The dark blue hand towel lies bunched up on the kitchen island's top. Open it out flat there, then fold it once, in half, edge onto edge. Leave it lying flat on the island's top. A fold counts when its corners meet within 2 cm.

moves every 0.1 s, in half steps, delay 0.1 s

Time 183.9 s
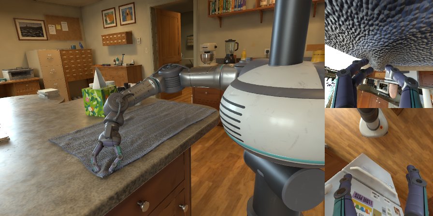C517 R627526361500600500489500599083t500450596i508549597m492549597e603474312 L464569355491572431599513500020t500514596i508479597m492488597e510525418

Lt500496500m500505500
Lt500496500m500505500
Lt500496500i500505500m500505500
Lt500496500m500505500
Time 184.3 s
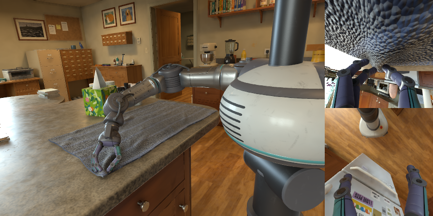C517 R627526361500600500489500599083t500450596i508549597m492549597e603474312 L464569355491572431599513500012t500510596i508479597m492494597e510525418

Lt500496500m500505500
Lt500496500m500506499
Lt500495500m500507499
Lt500494500i500501500
Lt500493499
Lt500493496i500505499m500508496
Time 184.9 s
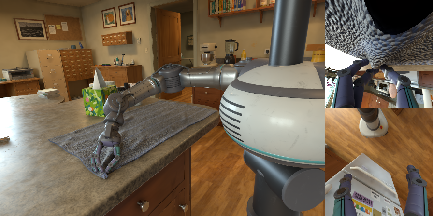C517 R627526361500600500489500599083t500450596i508549597m492549597e603474312 L464569355491572431599513500008t500506597i508479597m492496599e510525418

Lt500486492i500512497m500515492
Lt500480487i500517495m500520488
L500500500t500480487i500516496
L502488499i500511497
L502470499t500483489i500508498m500519489
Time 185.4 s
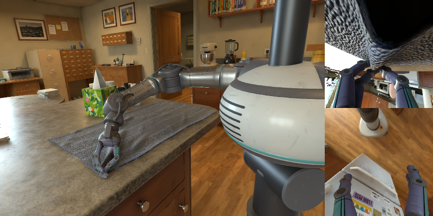C517 R627526361500600500489500599083t500450596i508549597m492549597e603474312 L464568355491572431599512500000t500503595i508489594m492497598e510524418

L500456500m500519489
L500448500
L500446500
L500452500
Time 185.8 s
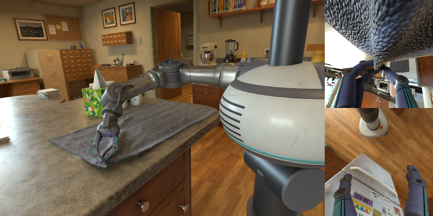C517 R627526361500600500489500599083t500450596i508549597m492549597e603474312 L464559355491572431599512500000t500503595i508490594m492498598e510519419

L500462500
L500474500
hold
hold
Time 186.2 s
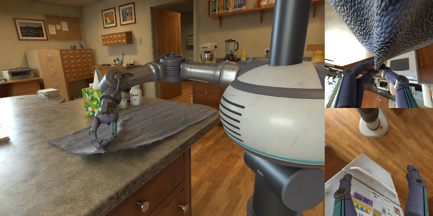C517 R627526361500600500489500599083t500450596i508549597m492549597e603474312 L464552355491572431599512500000t500503595i508490594m492498598e511516419

hold
hold
L503496505508496503500
L507490514516494506500
L513484523524492508500
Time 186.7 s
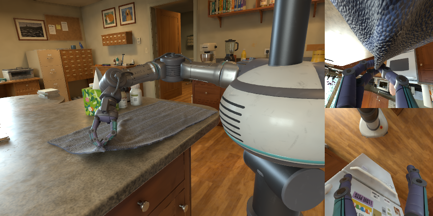C517 R627526361500600500489500599083t500450596i508549597m492549597e603474312 L464551356492575434599513503000t500503595i508490594m492498598e511515419

L516482528530490512500e511478510
L517480532533488513500
L516480532533488513500
L517480532533486513500
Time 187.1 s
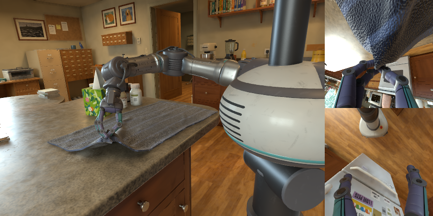C517 R627526361500600500489500599083t500450596i508549597m492549597e603474312 L467548363489587451597520514000t500502595i508490594m492498598e514509421

L517480532533486513500
L517482532533488513500
L517482530533488513500
L517482530533488513500m500519489
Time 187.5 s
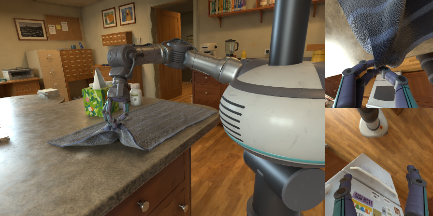C517 R627526361500600500489500599083t500450596i508549597m492549597e603474312 L471544370484595472593524528000t500502595i508490594m492498598e516504422

L517482532533488513500i500507498
L521482534531488514500
L525480539529486515500t500484489
L540476554527482518500
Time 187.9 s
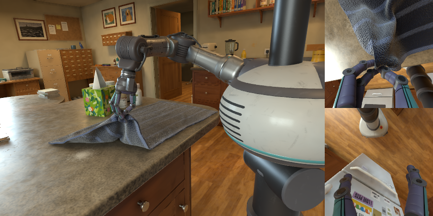C517 R627526361500600500489500599083t500450596i508549597m492549597e603474312 L475540377476597493587525543000t500501595i508490595m492498598e521500425

L553472572521476521500
L559470580517474521500
L561470580515474522500
L561472580516474523500
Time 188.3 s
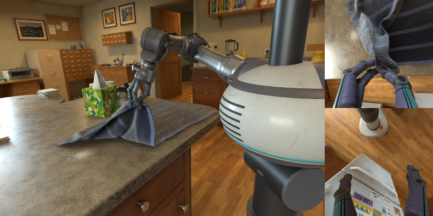C517 R627526362500600500489500599083t500450596i508549597m492549597e603474312 L486534393461592502574530560000t500501595i508490595m492498598e536505438

L561474580516474523500
L562478579517476521500
L564484573517476516500
L561496562518476500500
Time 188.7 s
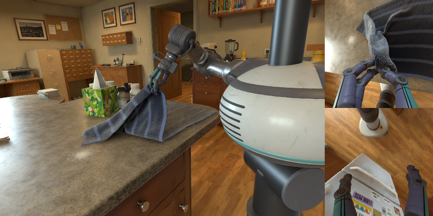C517 R627526362500600500489500599083t500450596i508549597m492549597e603474312 L499529410446584504556532576000t500501595i508490595m492498598e552525446

L558506552520478486500
L558514547523478478500e538530500
L561520544523478478500e562512499
L563522543523478478500e578498496
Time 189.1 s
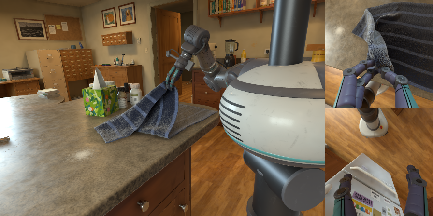C517 R627526361500600500489500599083t500450596i508549597m492549597e603474312 L512531421453588508544516589000t500501595i508490595m492498598e562532446

L563520543523480478500i500507497e582494491
L560520542523480478500e582498487
L558524541521478479500e576500479
L554530538511476477500m500520489e575506475
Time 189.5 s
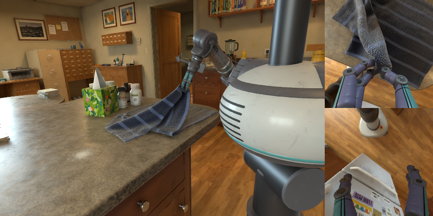C517 R627526361500600500489500599083t500450596i508549597m492549597e603474312 L526536430466593516530495595000t500501595i508490595m492498598e580532443

L550536538501476475500e570498471
L546542536493476472500e568488470
L542544533489476472500e559478471
L541546534487476473500e548472475
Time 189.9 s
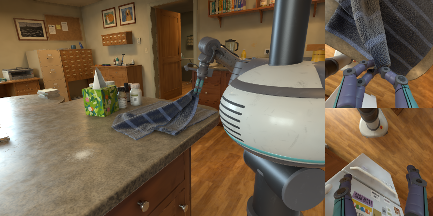C517 R627526361500600500489500599083t500450596i508549597m492549597e603474312 L537544438482598511512491599000t500501595i508490595m492498598e593530436

L540546532488476475500e534468479
L533538526490480478500e524466486
L525528519494486483500e512468492
L512514512e503480496
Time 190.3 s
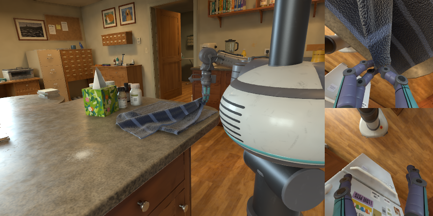C517 R627526361500600500489500599083t500450596i508549597m492549597e602475312 L545553444498600501496499600000t500501595i508491594m492498599e599523433

L504504503499498498500
hold
hold
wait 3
L508506507e508494494
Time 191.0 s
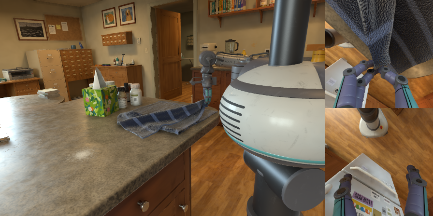C517 R627526361500600500489500599083t500450596i508549597m492549597e603474312 L546554445500600500494500600000t500501595i508491594m492498599e599522433

L518514518e512482488
L526524527
L531530532
L528532531
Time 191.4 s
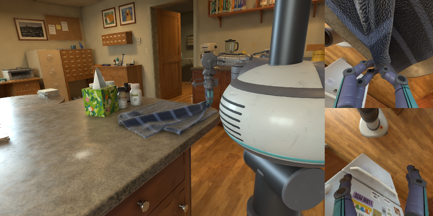C517 R627526361500600500489500599083t500450596i508549597m492549597e603474312 L550558449500600500494500600000t500501595i508491594m492498599e602521430

L523534524
L517530516
L510522511500498500500
L505512506
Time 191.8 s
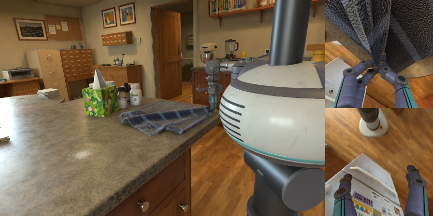C517 R627526361500600500489500599083t500450596i508549597m492549597e603474312 L555565454500600500494500600000t500501595i508491594m492498599e604522428

hold
hold
hold
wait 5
L503502505500502500500
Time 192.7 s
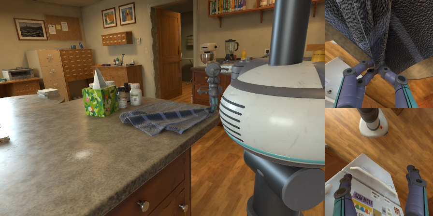C517 R627526361500600500489500599083t500450596i508549597m492549597e603474312 L555566455500600500493500600000t500501595i508491594m492498599e604523428

L505502511m500519489
L504500509t500493495i500502499m500510493
Lt500509500i500493501m500493498
Lt500521501i500487502m500480498
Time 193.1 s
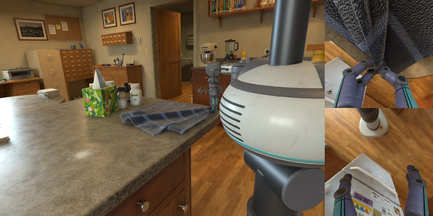C517 R627526361500600500489500599083t500450596i508549597m492549597e603474312 L556566456500600500494500600000t500502594i508488595m492497597e604522428

Lt500523502i500487502m500478499
Lt500516501i500491501m500483500
Lt500507500i500496500m500492500
Lt500502500i500499500m500498500
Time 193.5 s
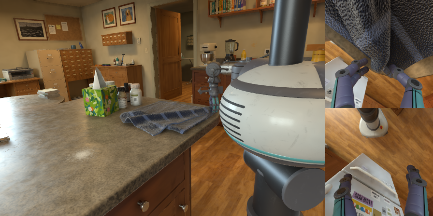C517 R627526361500600500489500599083t500450596i508549597m492549597e603474312 L556566456500600500494500600036t500524596i508476597m492477597e604522428

L498496501
L498474501
L500448500e498488501
L499436498
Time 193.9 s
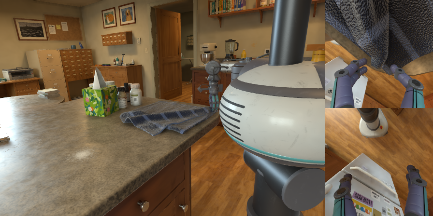C517 R627526361500600500489500599083t500450596i508549597m492549597e603474312 L556561456500600500494500600037t500524596i508476597m492477597e604521428

L499440498
L500464500e499474498
L500486500
hold
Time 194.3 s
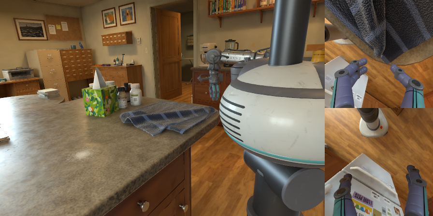C517 R627526361500600500489500599083t500450596i508549597m492549597e603474312 L556552456500600500494500600037t500524596i508476597m492477597e603516428

hold
L480498487500496500500
L457496472500492500500t500499500i500501500
L437494457500486500500
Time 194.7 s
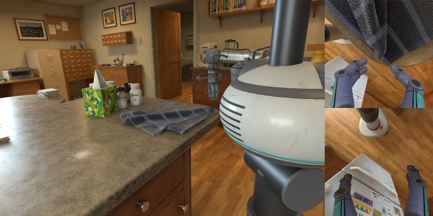C517 R627526361500600500489500599083t500450596i508549597m492549597e603474312 L552552453500600500491500600036t500524596i508476597m492477597e601516430

L421492447500482500500e454496538
L414492442500482500500e441498544
L414492442500482500500e426498545
L416494441498480501500
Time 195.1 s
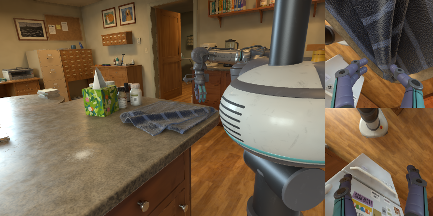C517 R627526361500600500489500599083t500450596i508549597m492549597e603474312 L534550442500600500478500597035t500524596i508477597m492477597e589515439

L415498439499480503500
L417502438503482505500
L419504437504482509500
L421508434505480511500
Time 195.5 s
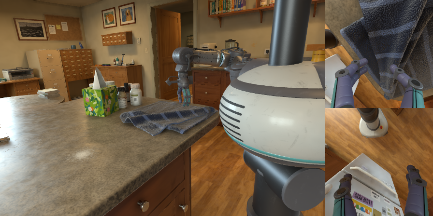C517 R627526361500600500489500599083t500450596i508549597m492549597e603474312 L516551429497600502464497593035t500524596i508477597m492477597e569516445

L423510433506480513500
L423512433506480513500
L426514434504482513500
L437512444503484512500
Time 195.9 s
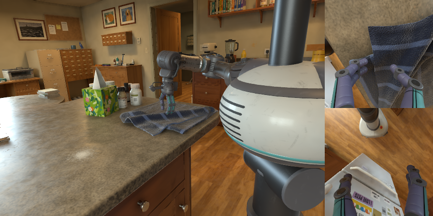C517 R627526361500600500489500599083t500450596i508549597m492549597e603474312 L499553414487599504452490587035t500523596i508477597m492477597e548521445

L453508458503488507500
L476504478502494504500
hold
L500500500
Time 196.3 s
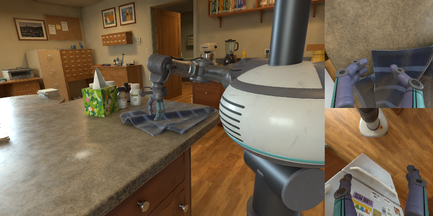C517 R627526361500600500489500599083t500450596i508549597m492549597e603474312 L493554409484598505447487584035t500523596i508477597m492477597e540523443

hold
L500502500
L499512503499498494500
L497528504498494486500
L495542504494492478500
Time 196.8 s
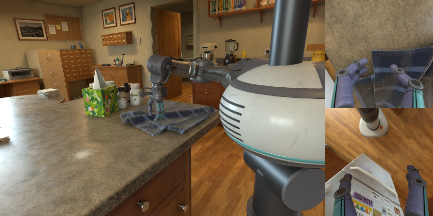C517 R627526361500600500489500599083t500450596i508549597m492549597e603474312 L493556409486599504446489583035t500523596i508477597m492477597e540524443

L495550504493492477500
L497546504495496485500
L499538503499498494500
L500528500
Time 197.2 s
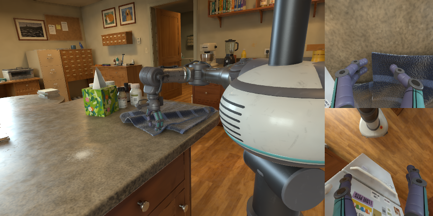C517 R627526361500600500489500599083t500450596i508549597m492549597e603474312 L492566410500600500442500581035t500523596i508477597m492477597e538526442

L499520498500500500500
L500510500
hold
Lt500497500i500503500m500503500
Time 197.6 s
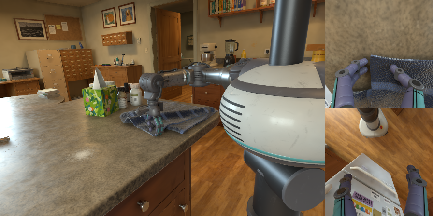C517 R627526361500600500489500599083t500450596i508549597m492549597e603474312 L492569410499600501442499581035t500523595i508477597m492477597e538527442

Lt500496501i500505500m500505500
Lm500505500
Li500505500m500505500
Lt500495500i500505500m500505500
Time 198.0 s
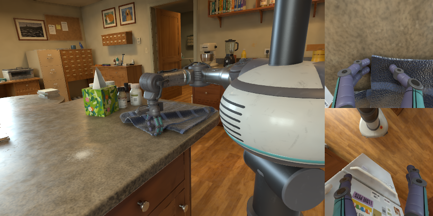C517 R627526361500600500489500599083t500450596i508549597m492549597e603474312 L492569410499600501442499581030t500522596i508482597m492482597e538527442

Li500505500m500505500
Lt500495500i500505500m500505500
Lt500495500i500505500m500505500
Lt500500501i500505500m500505500
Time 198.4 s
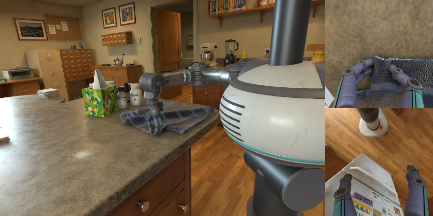C517 R627526361500600500489500599083t500450596i508549597m492549597e603474312 L492569410499600501442499581022t500521596i508487597m492487597e538527442

Lt500501500i500505500m500505500
Li500505500m500505500
Li500505500m500505500
Li500505500m500505500
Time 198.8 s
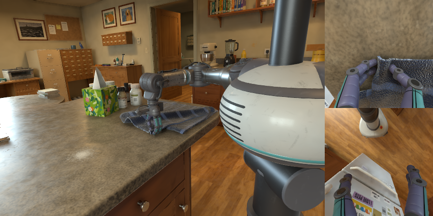C517 R627526361500600500489500599083t500450596i508549597m492549597e603474312 L492569410499600501441499581018t500522595i508493597m492493597e538527442

Li500505500m500506500
Li500505500m500506500
Li500505500m500506500
Li500506500m500506500
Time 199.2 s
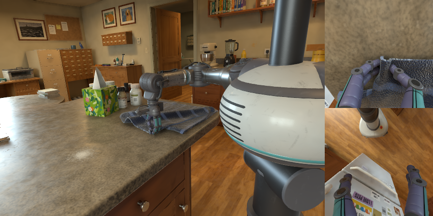C517 R627526361500600500489500599083t500450596i508549597m492549597e603474312 L492569410499600501441499581012t500522595i508498597m492499597e538527442

Lt500492499i500505497m500506497
L500506500t500484496i500510494m500510494
Lt500479493i500513491m500513491
L501490497i500511493
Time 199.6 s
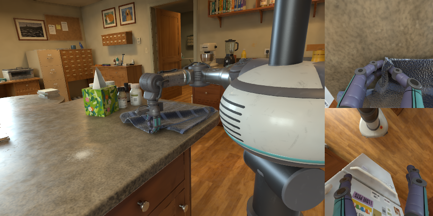C517 R627526361500600500489500599083t500450596i508549597m492549597e603474312 L492569410499600501442499581003t500518595i508504595m492504595e538527442

L501462497
L500438500t500483493
L502428499
L502444499
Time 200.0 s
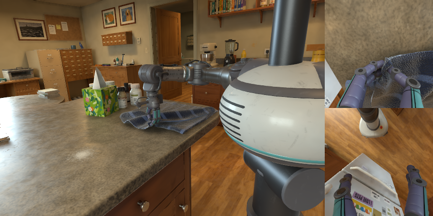C517 R627526361500600500489500599083t500450596i508549597m492549597e603474312 L493558410500600500442499581002t500517595i508504595m492504595e537525442

L500472500
hold
hold
hold
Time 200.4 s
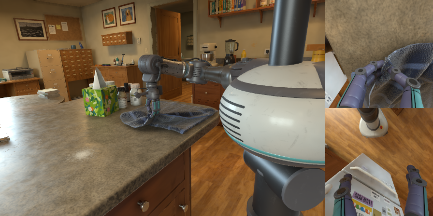C517 R627526361500600500489500599083t500450596i508549597m492549597e603474312 L493555410500600500441500581002t500517595i508504595m492504595e537524441

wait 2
L501490520502504504500
L503478543506508508500
L505464566510514511500
L506456581511518513500
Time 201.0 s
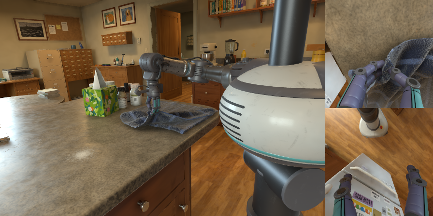C517 R627526361500600500489500599083t500450596i508549597m492549597e603474312 L493552416496600503445495583002t500517595i508504595m492504595e542522443

L506454590511518514500
L506454590512518516500m500511493
L506452590512518516500
L506452590512518516500
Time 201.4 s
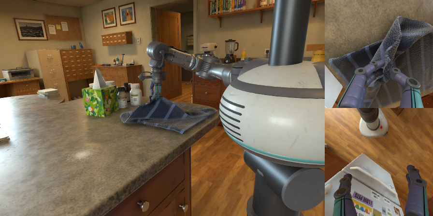C517 R627526361500600500489500599083t500450596i508549597m492549597e603474312 L494542435486598513458482589002t500517595i508504595m492504595e550520445

L507456592512520516500
L507464592511522514500
L506482595508526512500
L505500598502534508500
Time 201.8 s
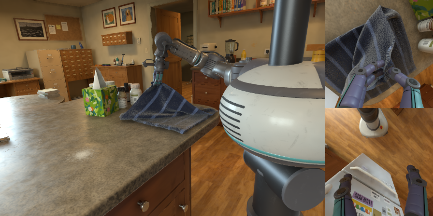C517 R627526361500600500489500599083t500450596i508549597m492549597e603474312 L495533455478595523475471593002t500517595i508504595m492505595e554520446

L504516600496538506500
L503524598495538507500
L505528598496540506500
L504532596496540506500
